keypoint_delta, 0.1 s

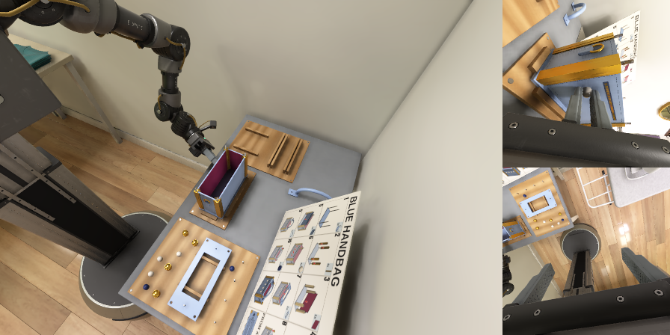R -400 218 4, 0 100 0, -53 0 -85, 110. L -104 659 477, 66 21 -72, -21 -87 -45, 14. Camera 735, 2 82 57, 100 -2 0

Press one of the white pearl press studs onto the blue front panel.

R501500500 L502500499503513507497488494
